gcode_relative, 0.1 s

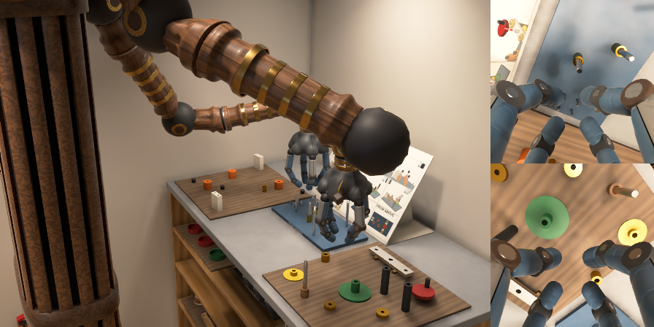R 541 -236 160, 0 0 -100, 0 100 0, 40, tips 0 -30 179, 30 0 179, 0 30 179, -30 0 179. L 697 166 118, 1 0 -100, -34 -94 0, 33, tips 0 26 179, 26 0 179, 0 -26 179, -26 0 178. Base. Camera -222 -1219 826, 42 83 -36, 89 -45 -1

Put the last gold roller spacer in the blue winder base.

T1 G91 G1 X-0.3 Y0.3 Z0.2 A0.0 B0.0 C0.0 S39.2
T2 G91 G1 X-4.9 Y21.9 Z-1.4 A0.2 B0.3 C-1.7 S32.6
